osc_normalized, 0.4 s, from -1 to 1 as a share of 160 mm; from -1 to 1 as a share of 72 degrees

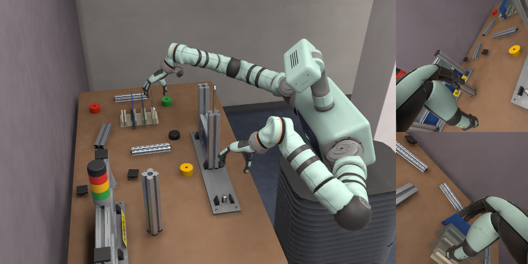R 679 -402 182, 0 0 -100, 100 -3 1, 58, tips 6 5 104, 18 75 106, 3 76 106. L 499 205 264, 12 -5 -99, -88 45 -13, 59, tips 6 -4 104, 18 -75 105, 3 -76 105. Base. Camera 805 1224 1142, -15 -80 -58, -98 18 0

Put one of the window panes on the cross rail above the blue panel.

[0.029, -0.213, -0.069, 0.000, -0.001, 0.010, -0.17, 0.045, 0.049, -0.001, -0.003, -0.051, -0.005, 0.004, -0.064, -0.008, 0.007, 0.002, -0.004, 0.000, 0.000, 0.000, -0.47, 0.000, 0.000, 0.000, 0.000, 0.000, 0.000, 0.000, 0.000, 0.000, 0.000, 0.000, 0.000]
